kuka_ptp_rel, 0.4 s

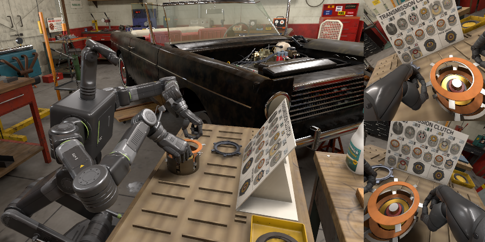R joints 98 52 -72 133 -121 89 -79, 478 -135 98, 10 33 -94, 96 -29 0, 0, tips 16 42 106, 19 52 107, 7 44 68, -10 41 61, -21 40 55. L joints 106 36 -82 117 65 -74 83, 507 24 97, -4 -28 -96, -99 12 1, 0, tips 17 -42 106, 19 -50 107, 7 -43 69, -10 -41 61, -21 -41 55. Torso joints 151. Base. Camera 589 -1014 642, -11 91 -40, 99 11 -3

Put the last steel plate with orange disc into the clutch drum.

R: PTP_REL {A1 -0.68, A2 0.23, A3 -0.25, A4 3.12, A5 -0.76, A6 1.18, A7 2.54}
L: PTP_REL {A1 -0.83, A2 1.20, A3 -0.14, A4 3.63, A5 -1.35, A6 -0.75, A7 2.34}
